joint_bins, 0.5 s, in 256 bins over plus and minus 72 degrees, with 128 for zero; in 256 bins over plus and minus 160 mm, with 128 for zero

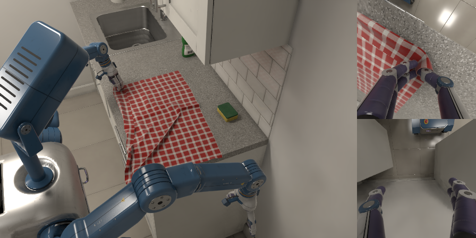R joints 131 0 65 0 -65 -90, 659 -225 1014, 0 0 -100, 0 100 0, 126, tips 0 -75 146, 12 74 147, -12 74 147. L joints 152 75 56 -44 -70 -105, 454 690 938, 24 -19 -95, -39 88 -27, 0, tips 0 7 147, 12 -5 148, -12 -4 147. Torso joints 717. Camera 253 -686 2095, 25 65 -72, 93 -38 -2

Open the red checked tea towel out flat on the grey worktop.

128 128 128 128 128 128 255 128 128 128 128 128 128 128 128 128 130 128 129 124 127 126 0 128 128 128 128 128 128 128 128 128 128
